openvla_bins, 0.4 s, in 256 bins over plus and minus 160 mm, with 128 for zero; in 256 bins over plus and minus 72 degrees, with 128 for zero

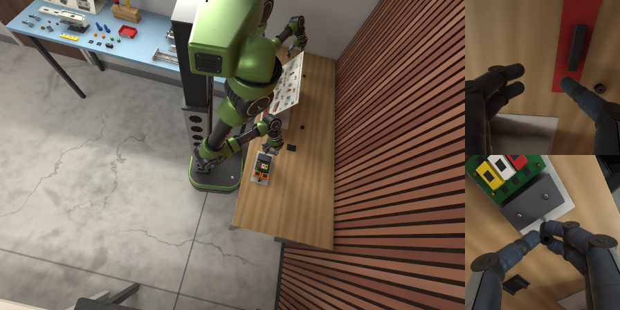R 210 -24 1125, -12 36 92, -70 -69 18, 4, tips 0 -10 145, 12 11 145, -12 12 145. L 450 -729 1428, -11 39 91, 97 25 1, 40, tips 0 29 145, 12 -28 146, -12 -28 146. Base. Camera 1069, 11 -39 -91

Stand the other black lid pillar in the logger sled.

126 134 142 128 128 128 0 128 128 128 128 128 128 128 128 128 128 128 128 128 128 128 81 128 128 128 128 128 128 128 128 128 128 128 128
